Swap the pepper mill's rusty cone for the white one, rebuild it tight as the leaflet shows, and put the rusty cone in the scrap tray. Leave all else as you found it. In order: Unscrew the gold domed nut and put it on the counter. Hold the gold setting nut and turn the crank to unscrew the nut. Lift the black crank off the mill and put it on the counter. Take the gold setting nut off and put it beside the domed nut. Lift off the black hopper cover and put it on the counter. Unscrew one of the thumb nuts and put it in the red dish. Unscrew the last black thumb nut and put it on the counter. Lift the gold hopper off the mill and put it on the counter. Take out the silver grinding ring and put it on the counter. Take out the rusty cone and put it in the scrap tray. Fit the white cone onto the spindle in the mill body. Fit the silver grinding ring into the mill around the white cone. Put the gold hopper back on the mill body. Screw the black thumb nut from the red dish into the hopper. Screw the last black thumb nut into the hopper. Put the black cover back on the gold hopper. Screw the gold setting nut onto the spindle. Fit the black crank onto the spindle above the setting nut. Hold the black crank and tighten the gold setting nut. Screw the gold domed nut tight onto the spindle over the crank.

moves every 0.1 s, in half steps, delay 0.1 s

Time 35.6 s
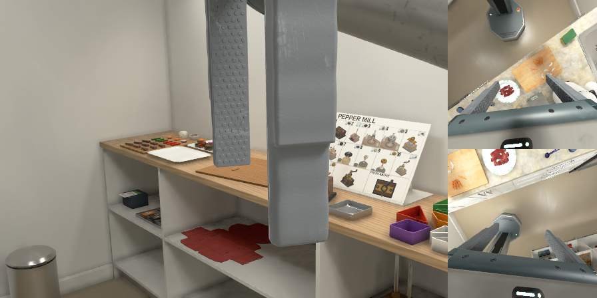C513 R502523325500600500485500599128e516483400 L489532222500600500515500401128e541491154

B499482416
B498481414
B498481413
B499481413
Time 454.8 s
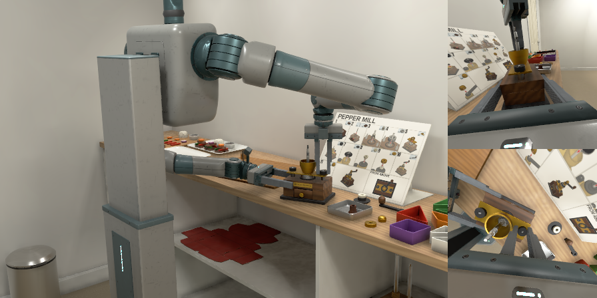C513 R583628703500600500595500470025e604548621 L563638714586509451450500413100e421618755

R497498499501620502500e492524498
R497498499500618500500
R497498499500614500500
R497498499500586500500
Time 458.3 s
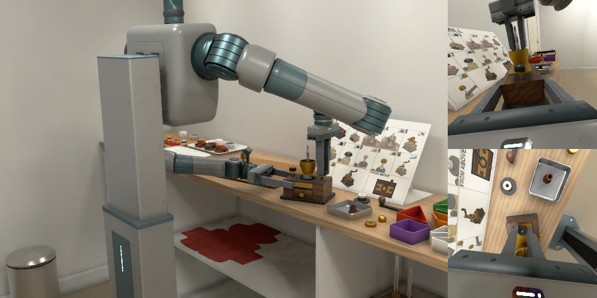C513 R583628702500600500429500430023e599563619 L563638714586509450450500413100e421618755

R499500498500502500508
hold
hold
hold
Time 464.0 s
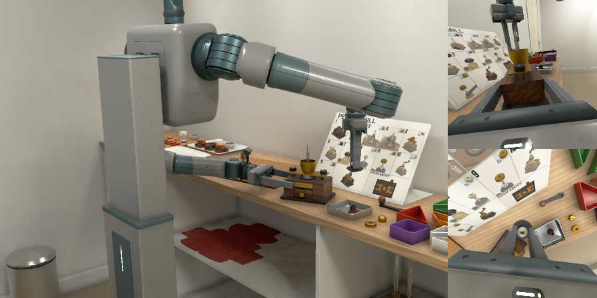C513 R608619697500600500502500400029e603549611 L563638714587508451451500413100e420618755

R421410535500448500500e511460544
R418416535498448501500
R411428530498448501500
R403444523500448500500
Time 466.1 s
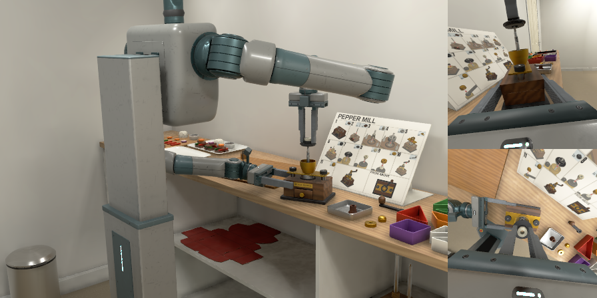C513 R571600709500600500588500452029e605542632 L563638714587508451451500413100e421618754

R498504501
R498506501
R498510501
R497514499
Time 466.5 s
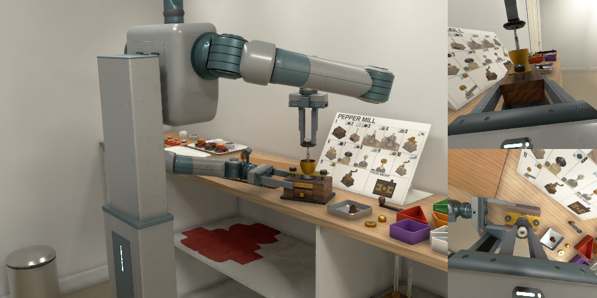C513 R571601709500600500588500452029e605542632 L563638714587508451451500413100e421618754

R497516499
R497516499
R498516501e499504498
R500516500e499504498
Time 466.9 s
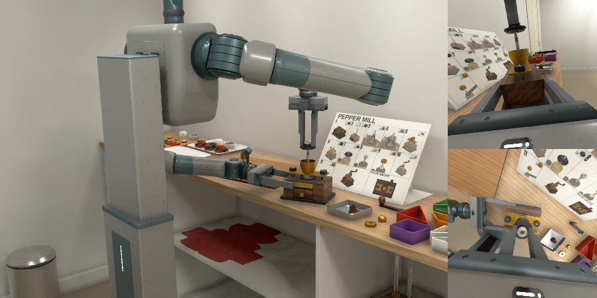C513 R571604709500600500588500452029e604544632 L563638714587508451451500413100e421618754

R497516499e500504500
R497514499
R497512499
R498508501
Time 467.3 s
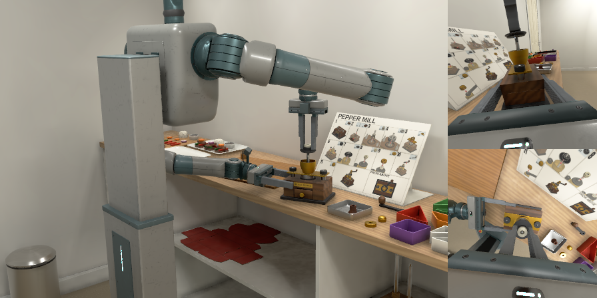C513 R571607709500600500588500452029e604544632 L563638714587508451451500413100e421618755

R497510499
R497510499
R499508498
hold
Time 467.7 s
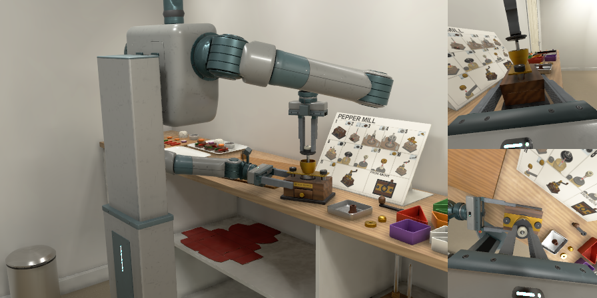C513 R571608710500600500588500452029e604545632 L563638714587509451451500413100e421618755

hold
hold
hold
R497504499
R497510499
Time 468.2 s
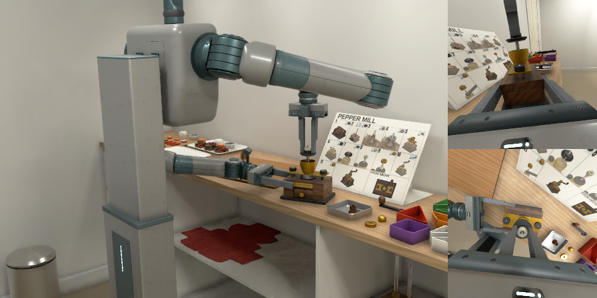C513 R571609709500600500588500452029e604546632 L563638714587509451451500413100e421618755

R497516499
R497516499
R499516498
R500514500
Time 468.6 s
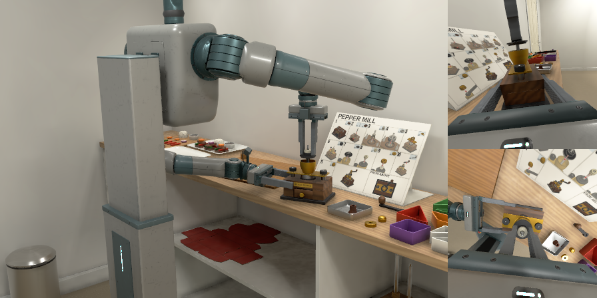C513 R571611709500600500588500452029e604547632 L563638714587508451451500413100e421618755

R500514500
R498514501
R497512499
R497510499
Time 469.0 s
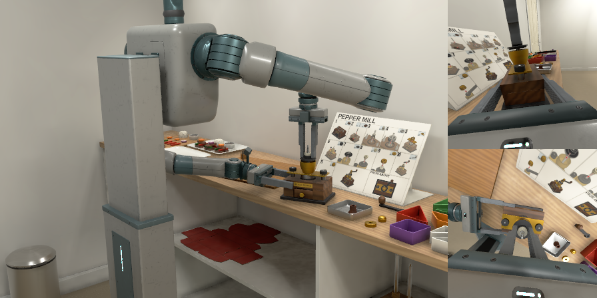C513 R571614710500600500588500452029e603548631 L563638714587508451451500413100e421618755

R499508498
R499508498
R499508498
R500506500
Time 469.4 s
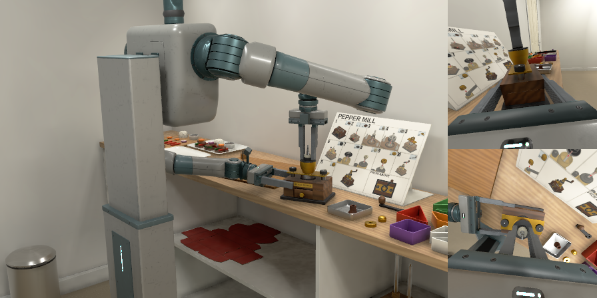C513 R571616710500600500588500452029e603549631 L563638714587508451451500413100e421618755

hold
hold
hold
R500506500500500500515
hold
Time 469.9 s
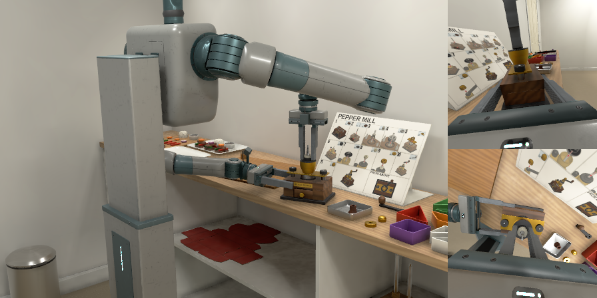C513 R571616710500600500588500452029e603550631 L563638714587509451451500413100e421618755

hold
R497500499
R497484499502492499500
R497458499502476499500
R497430499502462499500
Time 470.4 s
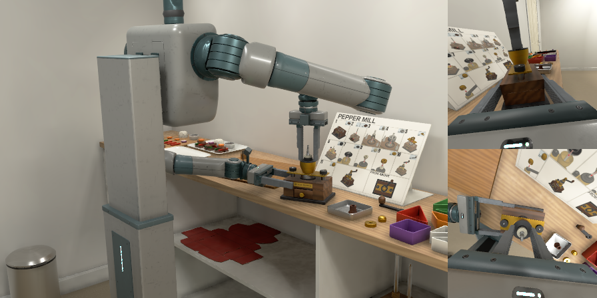C513 R571617710500600500588500453044e603550631 L563638714587509451451500413100e421618755

R497414499500454500505
R506418478500450500504
R526436440498450501500
R544466406498448501500
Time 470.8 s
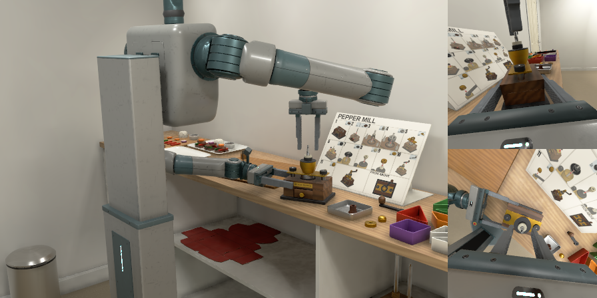C513 R571605709500600501596500473048e605543631 L563638714587508451451500413100e421618755

R553500387500448500500
R554526384500448500500e499490368
R552540385500450500500
R550544389500450500500
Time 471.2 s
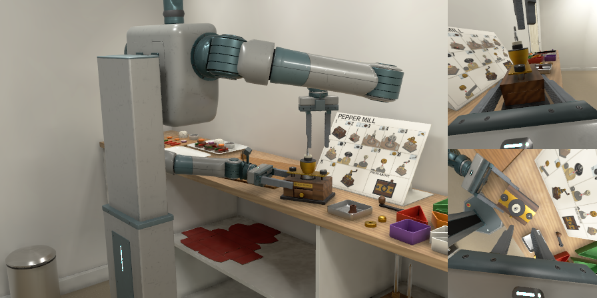C513 R578603694500600501600500501048e606539613 L563638714587509451451500413100e421618755

R548544390499450498500
R548544390499448498500
R549542392499448498500
R549546396500448500500
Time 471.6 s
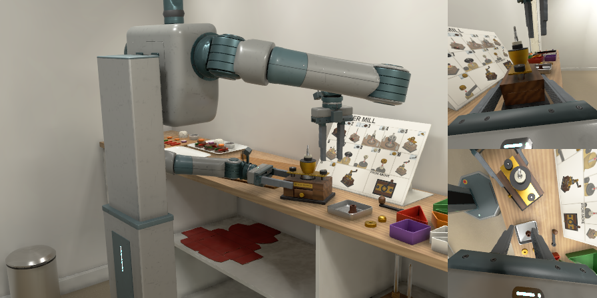C513 R586610677500600501596500528048e603539593 L563638714587509451451500413100e421618755

R549550399500448500500
R548554402500448500500
R546556403499448498500
R544558404499448498500
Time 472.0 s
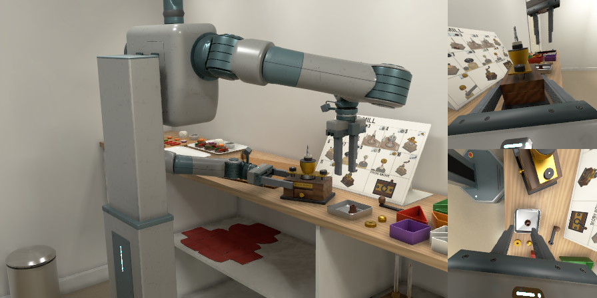C513 R594618660499600501584500554048e597537576 L563638714587509451451500413100e421618755

R542560407499450498500e466486432
R543560409499450498500
R545560408499448498500
R536556422500448500500
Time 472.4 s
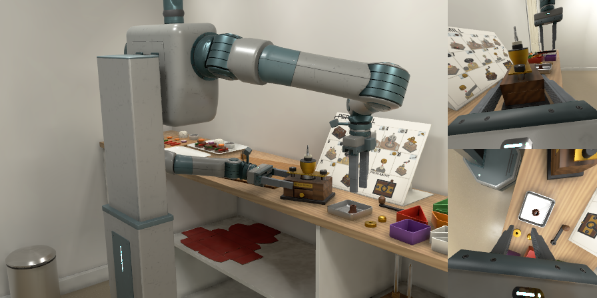C513 R601628645500600500566500575048e592536565 L563638714587509451451500413100e421618755

R523550448500448500500
R510544474502448499500
R505540493501448497500
R501532497499458498500
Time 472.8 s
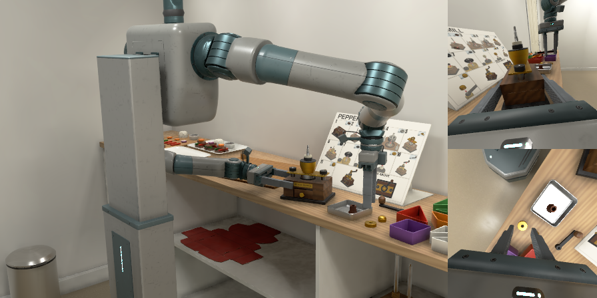C513 R606636635499600500542500591048e588535560 L563638714587509451451500413100e421618754

R500520500499472498500
R498508501
R498502501
hold
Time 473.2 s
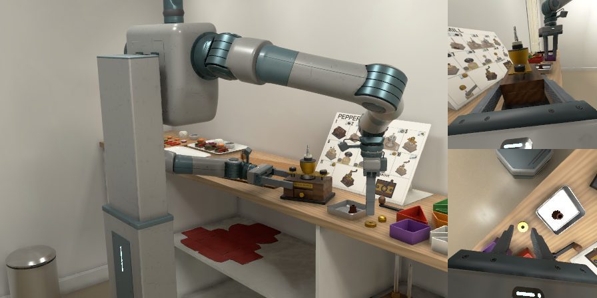C513 R606641635500600500525500597048e589537560 L563638714587509451451500413100e421618755

hold
hold
hold
R500512500500488500503
R500526500500476500500
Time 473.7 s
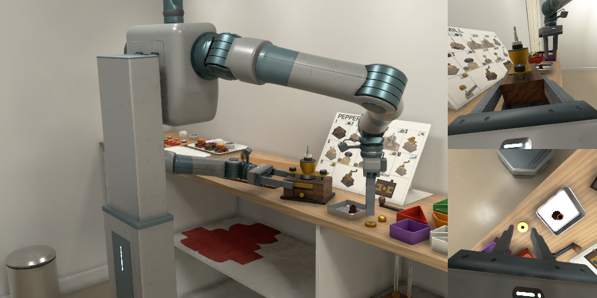C513 R606641635500600500524500597048e589537560 L563638714587509451451500413100e421618755

R501538502500466500500
R502542503500462500494
R502536503500460500500
R501530502500460500500
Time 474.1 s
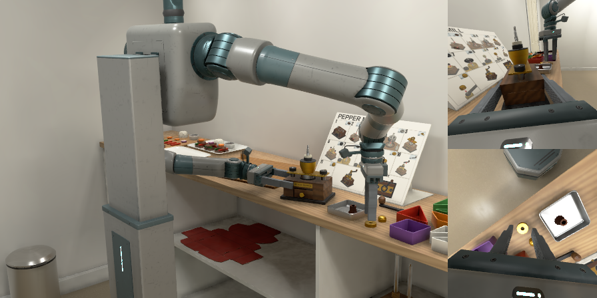C513 R607646635500600500509500600046e589539562 L563638714587509451451500413100e421618755

R500524500500460500500
R500520500500462500500
R498512501500472500500
hold
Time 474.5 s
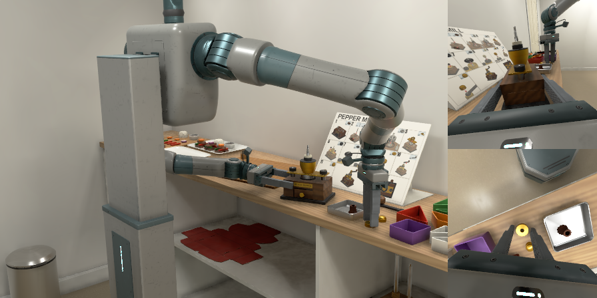C513 R607650635499600500488500599045e590541564 L563638714587509451451500413100e421618754

hold
R497500499502498499475
hold
hold
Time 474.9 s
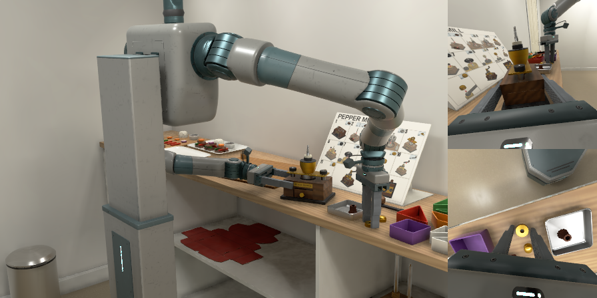C513 R607651635499600500481500598045e590541564 L563638714587509451451500413100e421618754

hold
hold
R498498501
hold
hold
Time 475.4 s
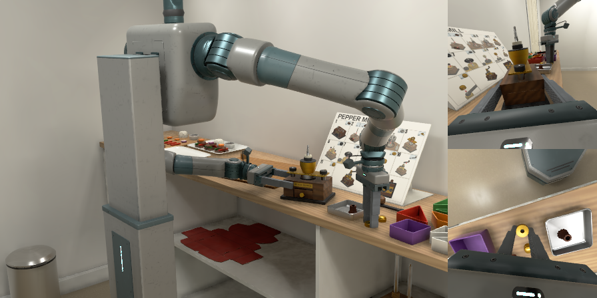C513 R607651635500600501481499598033e590541564 L563638714587508451451500413100e421618754

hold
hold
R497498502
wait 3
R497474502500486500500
